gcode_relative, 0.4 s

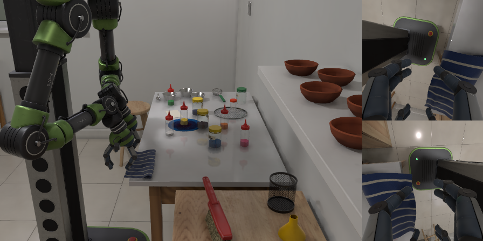R 176 -94 39, -15 -1 -99, -99 -8 15, 45, tips 0 -31 146, 12 30 147, -12 31 147. L 163 51 40, -14 -1 -99, 99 9 -14, 45, tips 0 31 146, 12 -30 146, -12 -30 147. Base. Camera 507 -1347 728, -7 93 -37, 100 7 -1

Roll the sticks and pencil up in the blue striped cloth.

T1 G91 G1 X14.1 Y2.5 Z8.1 A0.0 B0.0 C0.0 S44.8
T2 G91 G1 X13.9 Y-1.2 Z9.5
